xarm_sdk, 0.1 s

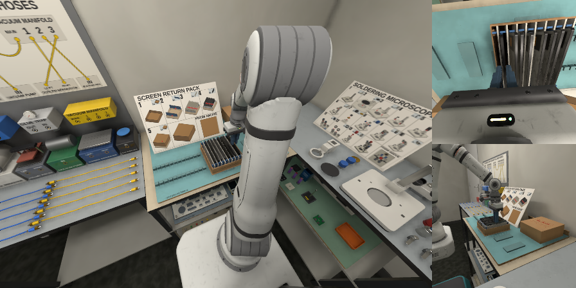R 434 -165 92, 0 3 -100, 0 100 3, 9. Base. Head -23 46. Camera -3 119 612, 64 -27 -72, -39 -92 0
arm.set_servo_cartesian([433.9, -164.6, 92.0, 178.4, -0.1, -180.0])
arm.set_gripper_position(71)
base.move(0.0, 0.0, 0.0)
head.move(-22.9, 46.4)

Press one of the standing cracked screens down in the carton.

arm.set_servo_cartesian([434.0, -164.6, 99.8, 178.4, -0.1, -180.0])
arm.set_gripper_position(74)
